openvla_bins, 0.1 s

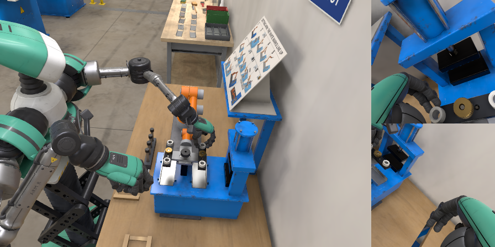R -139 160 624, -5 76 64, 99 -5 14, 37, tips 15 21 124, 24 73 125, 7 73 126, -10 40 66, -21 39 60. L 67 85 995, -7 76 65, -97 11 -23, 23, tips 15 -28 124, 24 -67 125, 6 -65 124, -10 -43 56, -22 -42 51. Base. Camera 1005, 6 -76 -64

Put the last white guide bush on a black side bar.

128 128 128 128 128 128 99 128 128 128 128 128 128 128 128 128 128 128 128 128 128 128 128 126 126 128 128 128 78 128 128 128 128 128 128 128 128 128 128 128 128 128 128 128 128 128 128
